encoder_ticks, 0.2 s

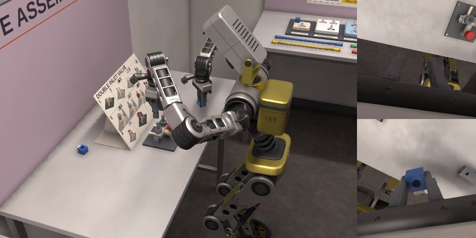R joints 115 43 -110 136 -79 76 -137, 291 -134 99, 0 0 -100, 71 -71 0, 31. L joints 143 65 -103 108 -56 115 -131, 321 301 322, 0 0 -100, 1 -100 0, 44. Torso joints 380. Base. Camera -211 1453 1190, 30 -76 -58, -94 -35 -2
3361,2539,793,3591,1155,2909,487,31,3676,2784,874,3282,1409,3360,562,44,380,0,0,2048

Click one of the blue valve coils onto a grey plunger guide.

3363,2538,797,3589,1160,2912,487,0,3676,2784,874,3282,1409,3360,562,44,380,0,0,2048
